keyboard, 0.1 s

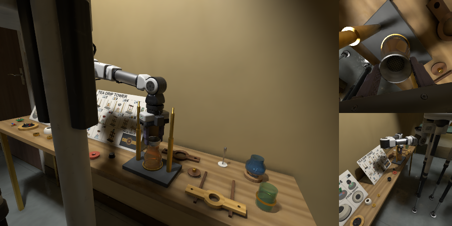R -47 292 597, 0 100 0, 81 0 58, 55. Base. Camera 432, 2 28 96, 100 -6 0

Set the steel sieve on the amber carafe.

> f1 x11
